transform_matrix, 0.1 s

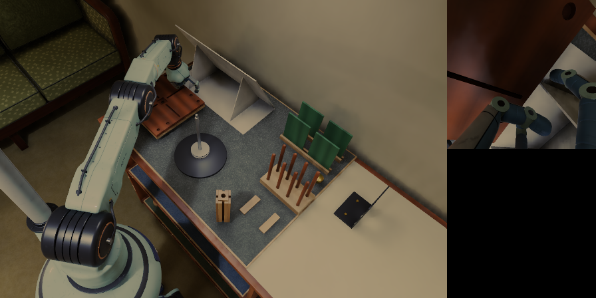R 611 430 871, 19 0 -98, 98 -1 19, 75, tips 0 28 102, 47 27 146, -47 27 147. Base. Camera 52 -391 1876, 39 40 -83, 72 -69 0
matrix: 0.007 0.982 0.187 0.611 1.000 -0.007 -0.002 0.430 -0.001 0.188 -0.982 0.871; gripper: 0.075; thumb: 0.000 0.028 0.102; index: 0.047 0.027 0.146; middle: -0.047 0.027 0.147
base: 0.000 0.000 0.000

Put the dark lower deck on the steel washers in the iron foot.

matrix: 0.007 0.982 0.191 0.600 1.000 -0.007 0.000 0.430 0.001 0.191 -0.982 0.860; middle: -0.048 0.027 0.147
